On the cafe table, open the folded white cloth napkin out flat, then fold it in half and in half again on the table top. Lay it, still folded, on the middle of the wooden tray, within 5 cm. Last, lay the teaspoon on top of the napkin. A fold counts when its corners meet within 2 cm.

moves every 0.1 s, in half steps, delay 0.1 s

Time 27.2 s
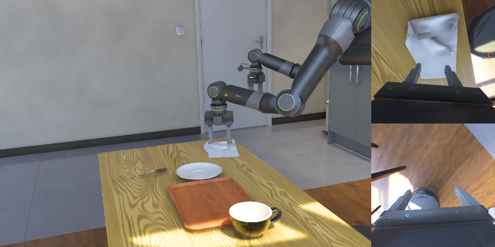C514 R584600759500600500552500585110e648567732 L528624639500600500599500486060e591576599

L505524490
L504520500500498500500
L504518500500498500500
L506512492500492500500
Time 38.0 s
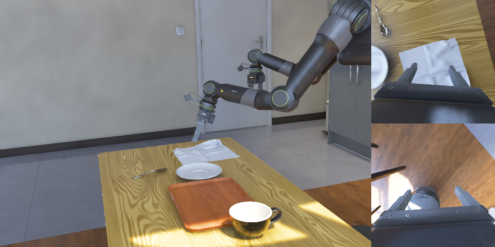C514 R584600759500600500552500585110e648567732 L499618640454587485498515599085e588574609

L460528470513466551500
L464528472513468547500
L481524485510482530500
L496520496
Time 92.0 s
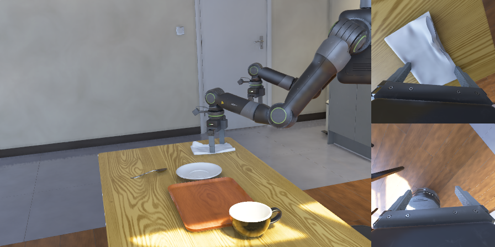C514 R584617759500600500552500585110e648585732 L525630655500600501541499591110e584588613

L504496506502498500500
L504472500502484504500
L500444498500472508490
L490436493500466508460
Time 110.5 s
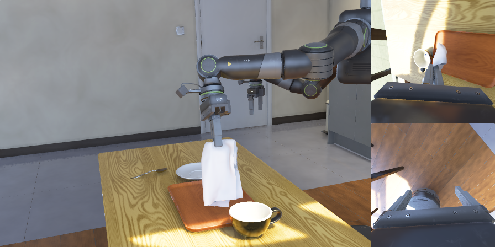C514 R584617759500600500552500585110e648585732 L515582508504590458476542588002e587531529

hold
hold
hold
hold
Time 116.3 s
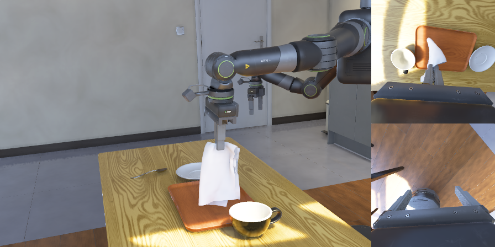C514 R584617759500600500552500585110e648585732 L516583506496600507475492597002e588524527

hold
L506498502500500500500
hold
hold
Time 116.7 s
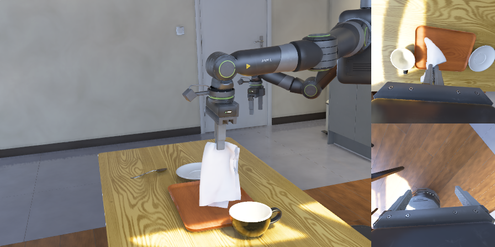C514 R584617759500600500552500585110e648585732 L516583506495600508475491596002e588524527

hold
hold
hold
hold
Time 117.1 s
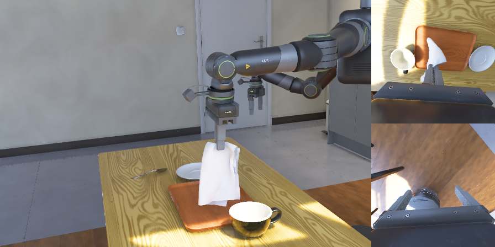C514 R584617759500600500552500585110e648585732 L516583506495600508475491596002e588524527

hold
hold
hold
hold
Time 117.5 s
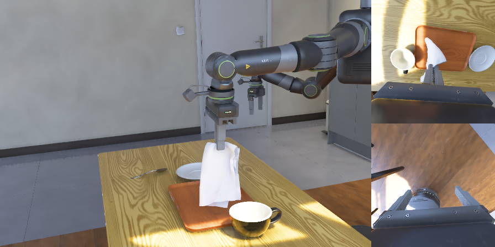C514 R584617759500600500552500585110e648585732 L516583506495600508475491596002e588524527

hold
hold
L503494510514500501500
L499490518528500500500
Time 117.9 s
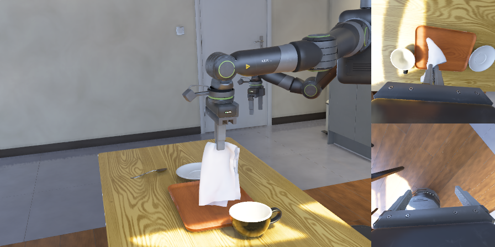C514 R584617759500600500552500585110e648585732 L516583506495600508475491596002e588524527

L497490524532500502500
L499492526530500506500
L503492520527500509500
L505494516524500507500
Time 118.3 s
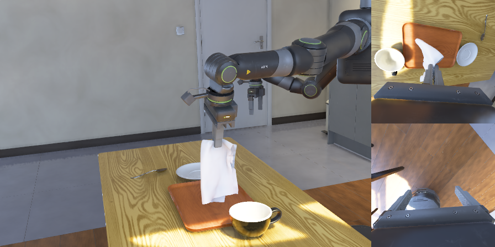C514 R584617759500600500552500585110e648585732 L514581511492594532476467591002e581527533

L505498514516500503500
hold
hold
hold
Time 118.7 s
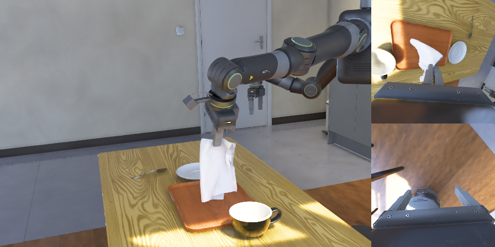C514 R584618759500600500552500585110e648585732 L514581513490591541477458588002e576527537

hold
hold
hold
hold
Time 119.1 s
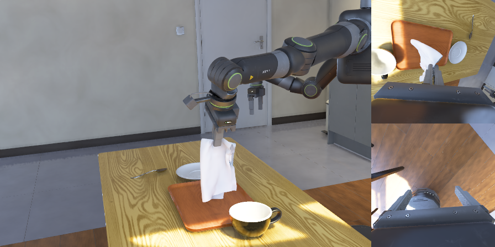C514 R584617759500600500552500585110e648585732 L514581512490591541477458588002e576527537

hold
hold
hold
hold
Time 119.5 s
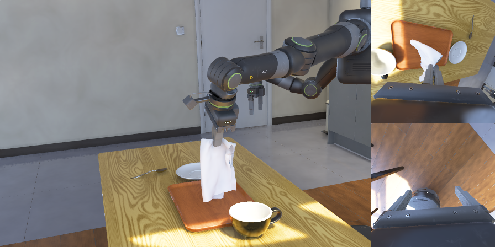C514 R584617759500600500552500585110e648585732 L514581512490591541477458588002e576527537

hold
hold
hold
hold
hold
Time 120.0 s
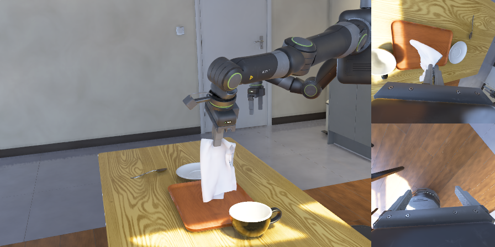C514 R584617759500600500552500585110e648585732 L514581512490591541477458588002e576527537

hold
hold
L502494502488500499500
L502494508478500495500
L509498514474500493500
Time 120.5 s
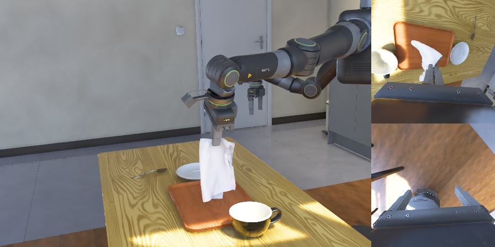C514 R584617759500600500552500585110e648585732 L513581512492593535476464590002e578527535

L507498514470500494500
L503496512468500494500
L503498510466500494500
L502498508465500492500
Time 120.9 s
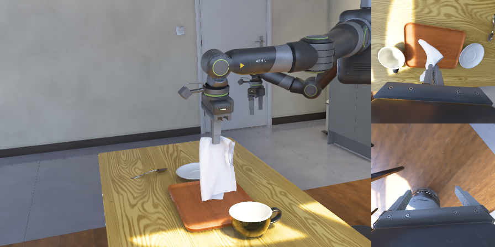C514 R584617759500600500552500585110e648585732 L514581515498600508475491596002e587525528

L504496504465500490500
L504496502465500492500
L506498502465502492500
L506498502465500492500
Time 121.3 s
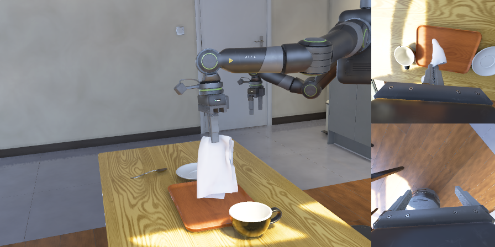C514 R584617759500600500552500585110e648585732 L514581516505598482476519595002e585528530

L504496502467500492500
L504498502474500493500
L504498500486500497500
hold
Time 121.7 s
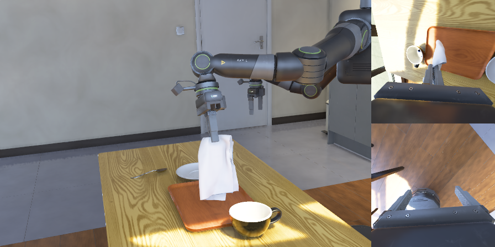C514 R584617759500600500552500585110e648585732 L513581516509593464477537590002e583533533

hold
hold
hold
hold
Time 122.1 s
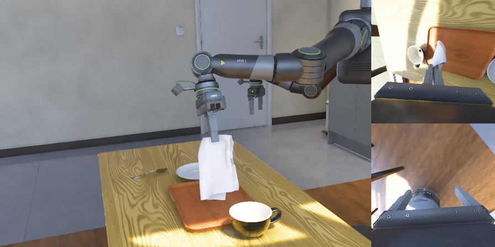C514 R584617759500600500552500585110e648585732 L514581516509593464477538590002e582534533

L506498504
hold
hold
hold
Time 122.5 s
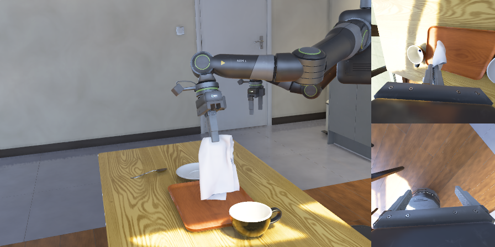C514 R584617759500600500552500585110e648585732 L514581516509593464477537590002e583534533

hold
hold
hold
hold
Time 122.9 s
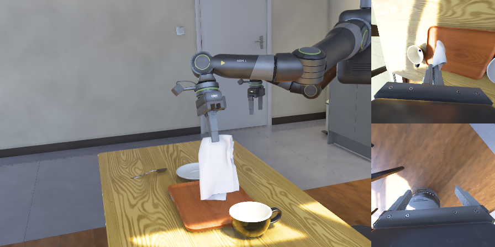C514 R584617759500600500552500585110e648585732 L514581516509593464477537590002e582534533

hold
hold
hold
hold
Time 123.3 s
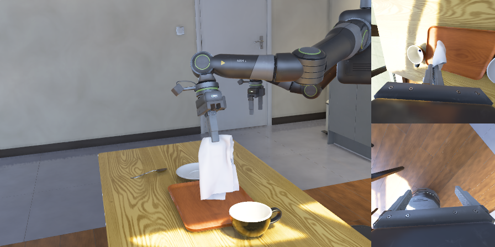C514 R584617759500600500552500585110e648585732 L514581516509593464477537590002e583534533

hold
hold
hold
hold
hold
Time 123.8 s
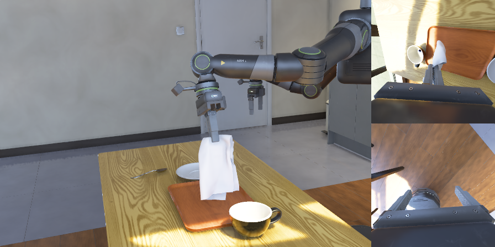C514 R584617759500600500552500585110e648585732 L514581516509593464477537590002e583534533

hold
hold
hold
hold
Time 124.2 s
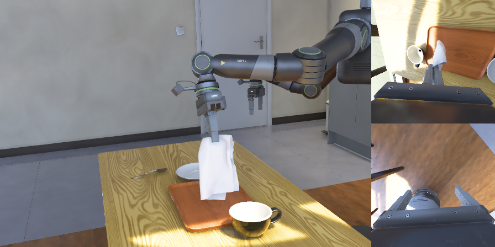C514 R584617759500600500552500585110e648585732 L514581516509593464477537590002e583534533

hold
hold
L499496514510500503500
L494496530522500507500
L491496549527500509500
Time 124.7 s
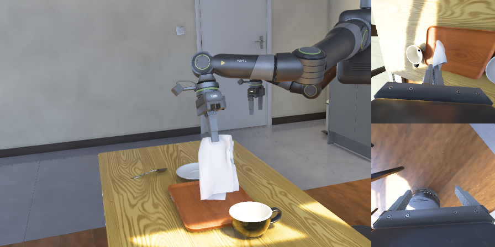C514 R584617759500600500552500585110e648585732 L513581517508594467477534591002e582533533

L490496563524500507500
L486496573524500507500
L484498577522500507500
L486498573518500505500
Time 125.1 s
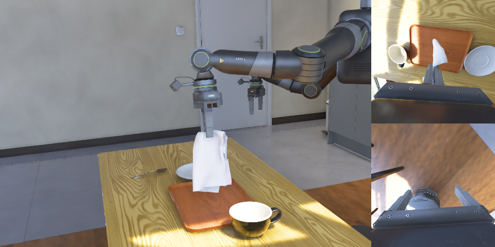C514 R584617759500600500552500585110e648585732 L510581530503599485475515596002e582533533

L488498567516500503500
L491498553512500503500
L494498540508500502500
L497496526506500502500
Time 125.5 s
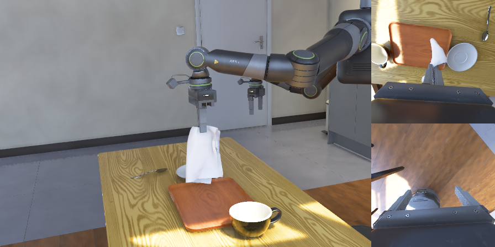C514 R584617759500600500552500585110e648585732 L506581546500600498475502597002e578537537

L501498514
L504498506
hold
hold
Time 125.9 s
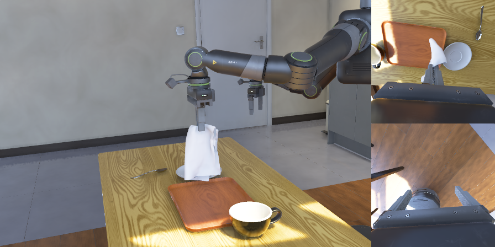C514 R584617759500600500552500585110e648585732 L505581549500600500475500597002e578537538

hold
hold
hold
hold
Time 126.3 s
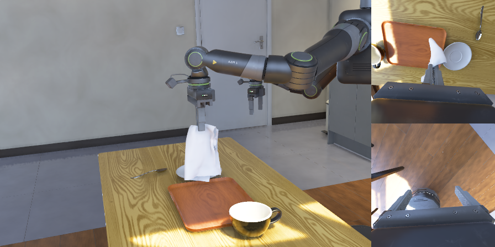C514 R584617759500600500552500585110e648585732 L505581548500600500475500597002e578537538

R502500500
R502506500e496506500 L504496502e492510508
R504516500e496514500 Le492514506
R504522502e496522502 Le490518507
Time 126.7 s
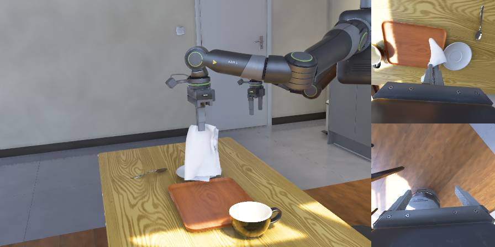C514 R584619759500600500552500585110e648587732 L505581549500600500475500597002e577538538

R502526502e496526502 Le490520507
R502532500e494530500 Le490522507
R502534500e496534500 Le490524507
R502536500e496536500 L504496500e488526509
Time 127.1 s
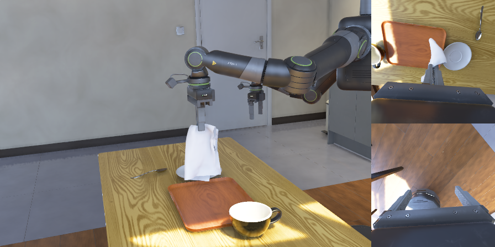C514 R584626759500600500552500585110e648594732 L505581549500600500475500597002e577542538

R502536500e496534500 Le488526509
R502534500e496532500 Le488526509
R504530500e496528500 L504498500e488524509
R502524500e496522500 Le490522509
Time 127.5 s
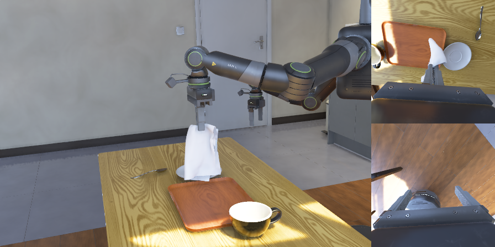C514 R584633759500600500552500585110e648600732 L505581549500600500475500597002e576545538

R502518502e496516500 Le490518509
R502510502e496508500 L504500502
hold
hold
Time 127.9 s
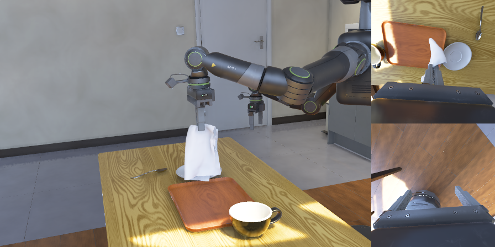C514 R584637759500600500552500585110e648605732 L505581549500600500475500597002e575548538

L504498500
hold
hold
hold
hold
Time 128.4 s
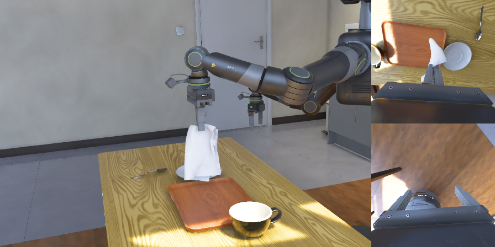C514 R584637759500600500552500585110e648604732 L505581549500600500475500597002e575548538

hold
L503504512
L501508522
L501514518
L503518510
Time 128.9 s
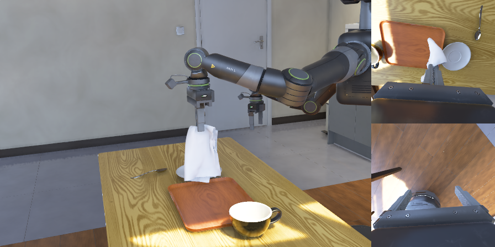C514 R584637759500600500552500585110e648604732 L505582551500600500475500597002e574550540

L506522496
L509524483
L510526471
L512528463
